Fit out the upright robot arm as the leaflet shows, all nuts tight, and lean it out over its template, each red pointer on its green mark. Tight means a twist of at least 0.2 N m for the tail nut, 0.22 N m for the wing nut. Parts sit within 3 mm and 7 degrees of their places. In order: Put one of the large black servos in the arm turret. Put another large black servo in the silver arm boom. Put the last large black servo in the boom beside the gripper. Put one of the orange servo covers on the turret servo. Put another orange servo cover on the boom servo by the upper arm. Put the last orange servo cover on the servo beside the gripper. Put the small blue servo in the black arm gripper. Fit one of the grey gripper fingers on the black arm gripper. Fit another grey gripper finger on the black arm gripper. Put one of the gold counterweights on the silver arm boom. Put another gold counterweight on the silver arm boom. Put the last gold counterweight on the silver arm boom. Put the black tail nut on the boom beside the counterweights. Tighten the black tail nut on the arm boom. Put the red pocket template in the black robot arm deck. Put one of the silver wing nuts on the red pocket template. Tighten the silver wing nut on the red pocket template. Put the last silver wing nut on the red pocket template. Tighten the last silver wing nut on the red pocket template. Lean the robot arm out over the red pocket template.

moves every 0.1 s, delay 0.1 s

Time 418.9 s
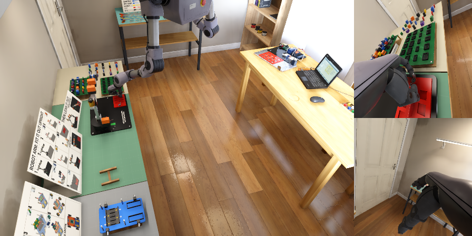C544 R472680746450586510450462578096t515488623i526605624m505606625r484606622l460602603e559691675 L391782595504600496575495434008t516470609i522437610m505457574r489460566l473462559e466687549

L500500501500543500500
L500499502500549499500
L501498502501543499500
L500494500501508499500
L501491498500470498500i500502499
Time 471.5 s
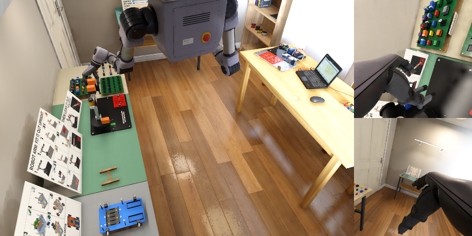C544 R518680648457586527479462590096t515488623i526605624m505606625r484606622l460602603e576691552 L359744573512585449598481491061t517490625i524415626m505415625r489460566l473463560e427679534

L500501499t496503500
L498500506t496503500
L497496513500499501500t497499500i500501500m500502500
L498482518503494505500t500498500m500501500
L500466517506488509500t502492500i500502500m500502500r500500499l500500499
L504455505508484510500t501499500i500501500r500500501
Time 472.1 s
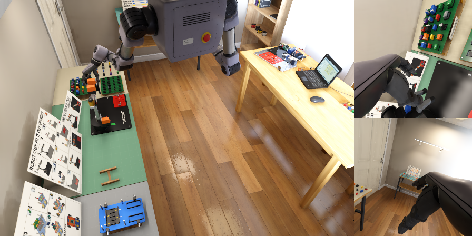C544 R518680648457586527479462590096t515488623i526605624m505606625r484606622l460602603e576691552 L358741578511586451599484495061t514491624i524415626m505416625r489460566l473463560e427676538

L508450491508484510500t501499500r500500501
L513458475506487507500i500502500m500501500r500500501
L516471467504490505500l500500501
L515489467502492503500
L513503472501494502500
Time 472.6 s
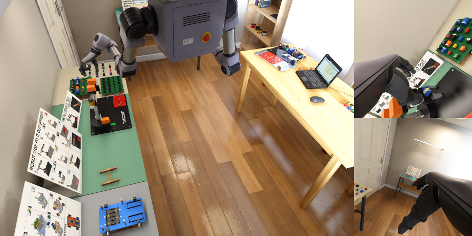C544 R518680648456586526479462590096t515488623i526605624m505606625r484606622l460602603e576691552 L363719572508593465598499518056t515488624i524417626m505417625r489460566l473463559e432683529

L508514480
L503519488500499500500
L501517493
L501512496
L501506498
